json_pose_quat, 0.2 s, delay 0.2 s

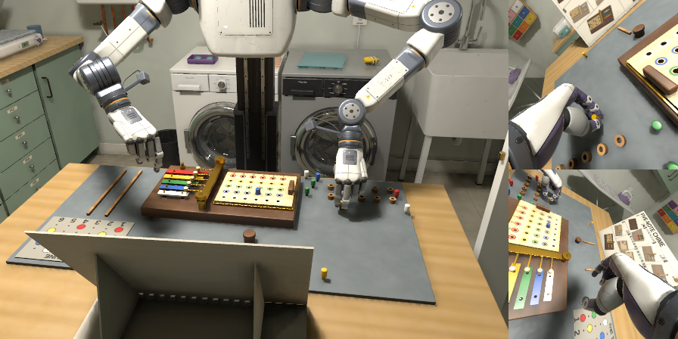R 559 -181 1022, 0 1 -100, 54 84 0, 30, tips 15 16 124, 15 77 125, 6 44 74, -10 40 66, -22 39 59. L 476 282 887, 0 0 -100, -100 3 0, 4, tips 15 -34 124, 23 -51 125, 6 -56 125, -10 -40 59, -21 -40 54. Base. Camera 1418 181 1490, -87 -11 -48, -12 99 -2
{"right": {"position": [0.559, -0.181, 1.022], "rotation": [0.001, -0.280, -0.960, -0.002], "gripper": 0.030, "thumb": [0.015, 0.016, 0.124], "index": [0.015, 0.077, 0.125], "middle": [0.006, 0.044, 0.074], "ring": [-0.010, 0.040, 0.066], "little": [-0.022, 0.039, 0.059]}, "left": {"position": [0.476, 0.282, 0.887], "rotation": [0.002, -0.696, 0.718, 0.000], "gripper": 0.004, "thumb": [0.015, -0.034, 0.124], "index": [0.023, -0.051, 0.125], "middle": [0.006, -0.056, 0.125], "ring": [-0.010, -0.040, 0.059], "little": [-0.021, -0.040, 0.054]}, "base": [0.000, 0.000, 0.000]}

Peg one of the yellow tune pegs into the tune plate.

{"right": {"thumb": [0.016, 0.016, 0.124], "index": [0.015, 0.078, 0.125], "middle": [0.006, 0.043, 0.073], "little": [-0.021, 0.039, 0.059]}, "left": {"position": [0.477, 0.282, 0.907], "gripper": 0.000, "thumb": [0.015, -0.041, 0.123], "index": [0.023, -0.048, 0.124], "middle": [0.006, -0.052, 0.123], "ring": [-0.010, -0.042, 0.057], "little": [-0.021, -0.041, 0.053]}}
